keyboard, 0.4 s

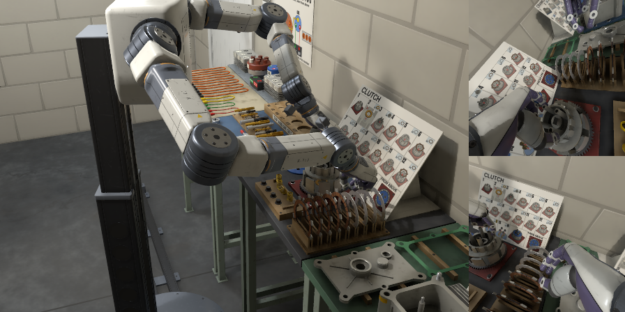R 287 710 1174, -13 92 36, 95 0 32, 10, tips 15 35 124, 24 59 126, 6 59 125, -10 40 66, -21 39 59. L 259 752 1427, -1 100 0, -89 -1 45, 37, tips 15 -11 125, 16 -82 126, 7 -45 63, -10 -43 56, -22 -41 51. Base. Camera 1746, -1 46 89, 100 2 0

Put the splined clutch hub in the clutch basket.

R> x1 L> d1 f4 k1 q1 l1 x15
